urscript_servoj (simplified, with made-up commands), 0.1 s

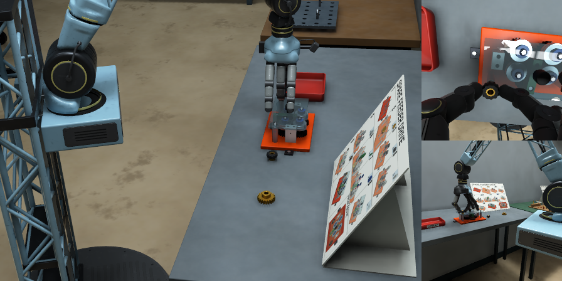R joints 3 25 7 114 -4 41 115, 644 33 95, 0 0 -100, -30 -95 0, 23, tips 0 -26 175, 30 106 171, 0 20 177, -30 107 170. Torso joints 472. Camera 207 -1664 949, 11 86 -50, 99 -16 -5
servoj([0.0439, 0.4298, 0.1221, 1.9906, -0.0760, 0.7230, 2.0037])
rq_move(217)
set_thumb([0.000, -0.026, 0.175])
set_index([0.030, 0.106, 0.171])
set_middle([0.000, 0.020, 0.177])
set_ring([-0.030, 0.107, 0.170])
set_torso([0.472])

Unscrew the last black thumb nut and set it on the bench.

servoj([0.1197, 0.4337, 0.2124, 1.9905, -0.1321, 0.7283, 1.6372])
rq_move(242)
set_thumb([0.000, -0.012, 0.171])
set_index([0.030, 0.098, 0.175])
set_middle([0.000, 0.003, 0.170])
set_ring([-0.030, 0.099, 0.175])
